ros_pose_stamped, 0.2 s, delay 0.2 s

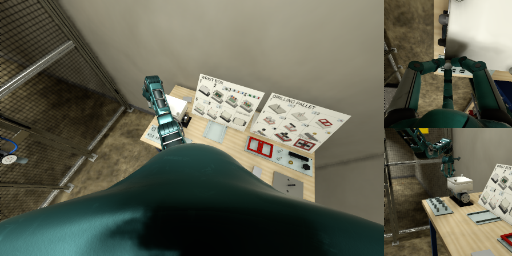R 602 243 177, -1 1 -100, -71 -70 0, 15, tips 0 -16 152, 14 8 151, -14 8 151. Base. Camera 95 1 853, 45 1 -89, 1 -100 0
pose: {position: {x: 0.6016, y: 0.2429, z: 0.1773}, orientation: {x: -0.922, y: 0.386, z: 0.008, w: 0.002}}
gripper: {position: 0.0148}
thumb: {thumb_x: 0.0000, thumb_y: -0.0156, thumb_z: 0.1515}
index: {index_x: 0.0136, index_y: 0.0078, index_z: 0.1512}
middle: {middle_x: -0.0137, middle_y: 0.0079, middle_z: 0.1513}
base: {forward: 0.0000, left: 0.0000, turn_left: 0.000}

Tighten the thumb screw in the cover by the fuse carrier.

pose: {position: {x: 0.6003, y: 0.2420, z: 0.1776}, orientation: {x: -0.960, y: 0.279, z: 0.001, w: -0.004}}
gripper: {position: 0.0203}
thumb: {thumb_x: 0.0000, thumb_y: -0.0188, thumb_z: 0.1513}
index: {index_x: 0.0165, index_y: 0.0097, index_z: 0.1512}
middle: {middle_x: -0.0167, middle_y: 0.0097, middle_z: 0.1510}
base: {forward: 0.0002, left: 0.0000, turn_left: 0.000}
